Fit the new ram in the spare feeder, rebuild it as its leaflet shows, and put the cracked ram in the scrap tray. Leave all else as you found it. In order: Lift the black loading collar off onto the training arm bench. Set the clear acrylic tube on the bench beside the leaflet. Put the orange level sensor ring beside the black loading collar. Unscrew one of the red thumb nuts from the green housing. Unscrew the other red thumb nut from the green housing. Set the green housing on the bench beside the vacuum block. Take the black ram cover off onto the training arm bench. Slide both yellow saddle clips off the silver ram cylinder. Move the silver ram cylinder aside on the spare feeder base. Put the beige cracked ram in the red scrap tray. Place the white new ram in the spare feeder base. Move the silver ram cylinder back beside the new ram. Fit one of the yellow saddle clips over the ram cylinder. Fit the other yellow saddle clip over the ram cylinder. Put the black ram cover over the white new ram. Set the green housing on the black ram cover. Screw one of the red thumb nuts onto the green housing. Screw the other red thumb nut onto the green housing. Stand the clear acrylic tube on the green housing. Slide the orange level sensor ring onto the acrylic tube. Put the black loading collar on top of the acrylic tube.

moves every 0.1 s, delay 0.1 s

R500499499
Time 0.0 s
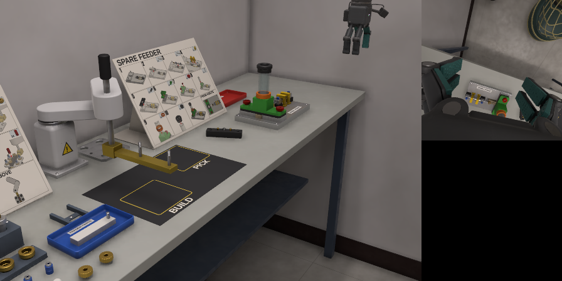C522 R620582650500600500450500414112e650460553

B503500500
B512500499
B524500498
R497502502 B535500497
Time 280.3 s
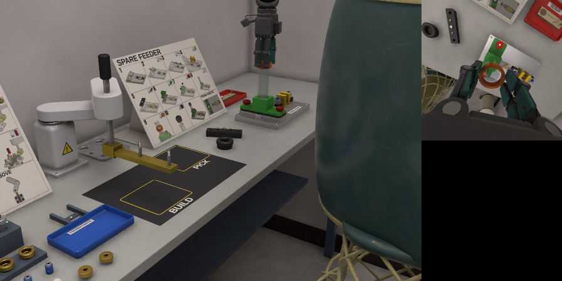C522 R546591655500600500539500592050e550449570

hold
R500503500
R500505500
R500506499
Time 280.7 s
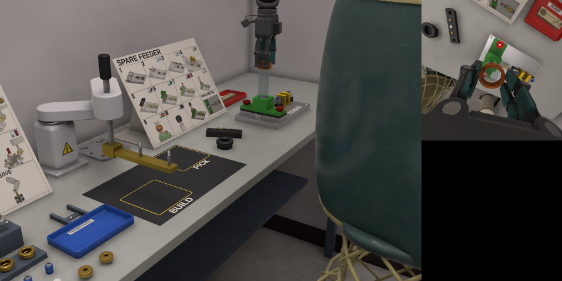C522 R546592655500600500539500592050e550449570

R500505499
hold
hold
hold
R501508499
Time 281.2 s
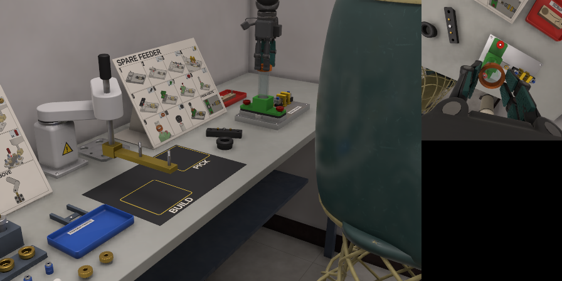C522 R546594655500600500539500592050e549450571

R500517500
R499525500
R499529499
R500531498
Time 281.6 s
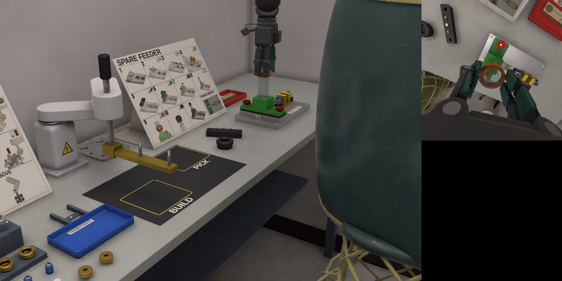C522 R546600655500600500539500592050e548452576

R500530498
R500526500e501511521
R500523500
R500516500
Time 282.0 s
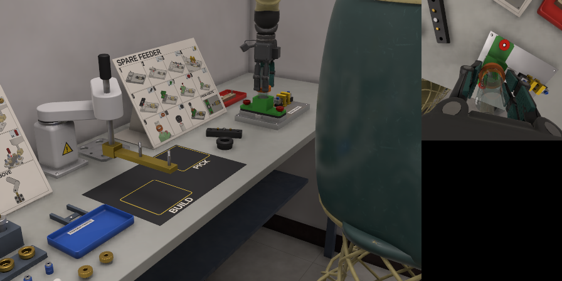C522 R546613655500600500540500592050e547458585

R501510499
R500504499
hold
hold
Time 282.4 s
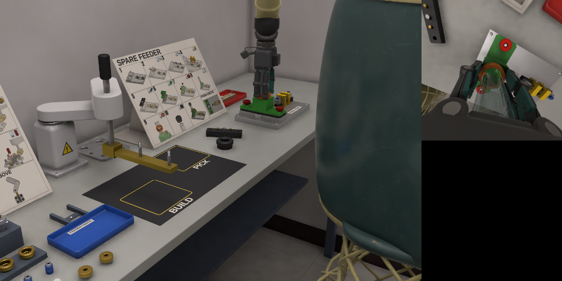C522 R546618655500600500539500592050e547460588

R500503499500500500516
hold
hold
hold
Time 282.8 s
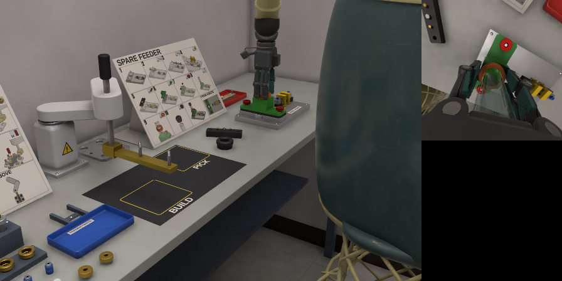C522 R546619655500600500539500592062e547460589

R500492499
R500482499
R499469499
R499457499
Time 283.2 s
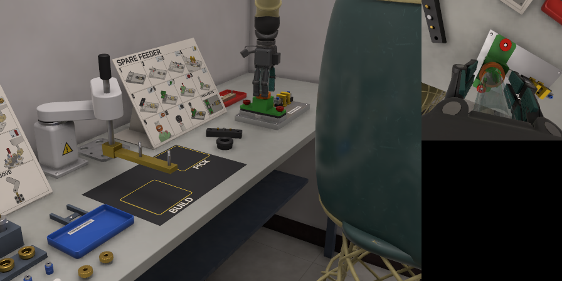C522 R546616655499600500539500592066e547459586

R499449499
R497447497
R491458488500499500500
R482478474499497499500
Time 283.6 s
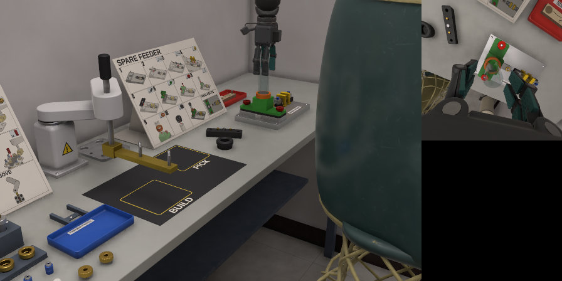C522 R545595654499600501539500592066e549450572

R476499465499496499505
R473516462500496500500
R475525461500497500500
R477528460500497500497e489505489
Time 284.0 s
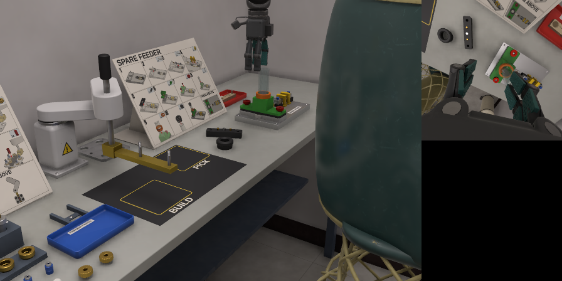C522 R536593641500600500535500594071e546447558

R478528459500496500500e491505491
R478528459499496501500e489506492
R478528461499497501500e488508493
R478528462500497500500e487509494
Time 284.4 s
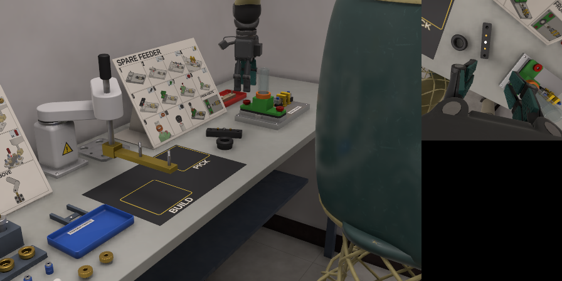C522 R526605623500600500530500595068e540450553

R477528462500496500500e486510494
R476527462499496501500e486511494
R478529465499497501500e485513498
R481533471500497501500e484516507
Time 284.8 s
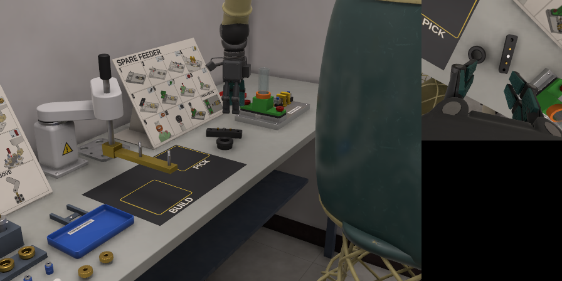C522 R517617606500600500525500597068e533455549

R487534480e486517516
R494529490e491515521
R499518497e496510519
R500507499e500504511
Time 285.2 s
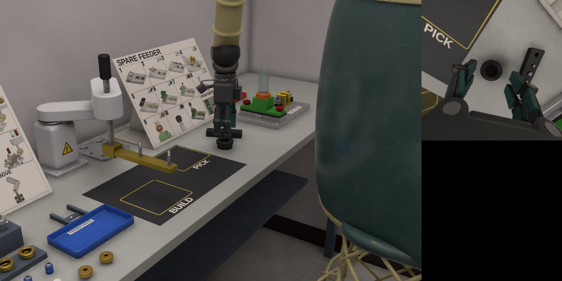C522 R511631597500600501522499598068e526462553

Re501500504
R500499500
hold
hold
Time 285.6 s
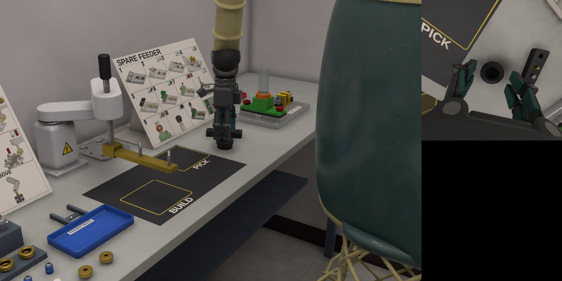C522 R511633597499600500522500598068e526463555

R501508500
R501516500
R501519501
R501516501
